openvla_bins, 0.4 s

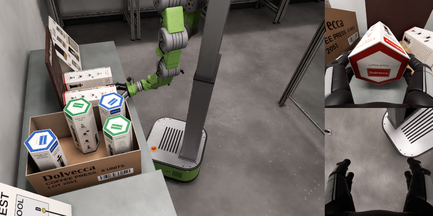R 91 -235 1899, 36 66 66, -74 63 -23, 126, tips 18 -74 147, 18 74 147, -18 74 147, -18 -74 147. L -294 -77 1466, -95 31 -9, -29 -70 66, 99, tips 18 58 148, 18 -57 148, -18 -57 147, -18 57 147. Base. Camera 1821, 5 -70 -72

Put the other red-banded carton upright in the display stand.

128 128 128 128 128 128 255 128 128 128 128 128 128 128 128 128 128 128 128 127 139 134 129 129 126 201 128 148 127 128 96 130 128 94 130 128 161 130 128 128 128
